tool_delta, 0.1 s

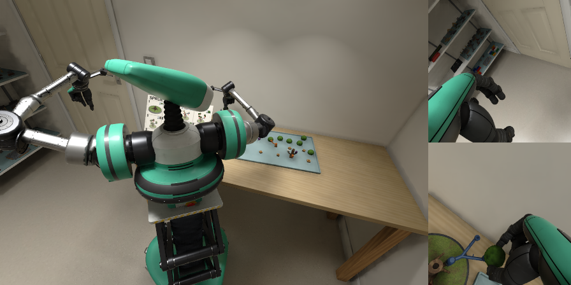R 103 691 1224, 0 100 0, 20 0 98, 19, tips 15 23 124, 15 69 126, 7 44 66, -10 42 59, -22 41 53. L -600 504 879, 0 100 0, 75 0 -66, 45, tips 15 -16 124, 24 -76 125, 6 -77 125, -10 -40 66, -21 -39 59. Base. Camera 835, 2 63 77, 100 -3 0

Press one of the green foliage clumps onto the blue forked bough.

R503501501500500500485t502514497i502486496m500500499r500501499l500500500 L500500500500500500501t500500500i500500500r500500500l500500500
